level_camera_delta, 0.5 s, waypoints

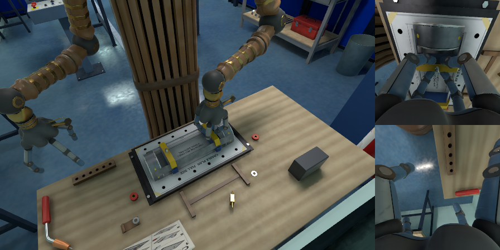R -575 663 464, 0 100 0, -45 0 -89, 149, tips 0 -84 179, 144 0 159, 0 85 179, -146 0 158. L 61 727 598, -1 100 2, 97 1 -24, 29, tips 0 22 177, 21 3 176, -3 -27 177, -28 -4 177. Base. Camera 813, -5 75 66, 100 6 0

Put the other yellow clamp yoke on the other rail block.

R500500500500500500501t500500500i503500498m500500500r501500501 L500501501500500500507t500504500i504500500m500497500r496500500 B500500500
